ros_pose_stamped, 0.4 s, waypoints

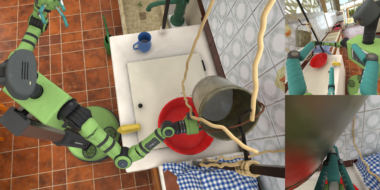R 432 -741 471, 68 -72 14, -71 -60 37, 2. L 342 60 680, -49 -87 -7, -86 47 22, 102. Camera 100 -553 1379, 25 18 -95, 59 -81 0
right_pose: {position: {x: 0.4323, y: -0.7407, z: 0.4707}, orientation: {x: 0.641, y: -0.140, z: 0.623, w: 0.426}}
right_gripper: {position: 0.0018}
left_pose: {position: {x: 0.3423, y: 0.0597, z: 0.6803}, orientation: {x: 0.435, y: -0.588, z: 0.276, w: 0.623}}
left_gripper: {position: 0.1020}

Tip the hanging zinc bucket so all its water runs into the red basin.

right_pose: {position: {x: 0.4866, y: -0.6947, z: 0.4903}, orientation: {x: 0.610, y: -0.203, z: 0.688, w: 0.338}}
right_gripper: {position: 0.0000}
left_pose: {position: {x: 0.3445, y: 0.0614, z: 0.6797}, orientation: {x: 0.435, y: -0.587, z: 0.276, w: 0.624}}
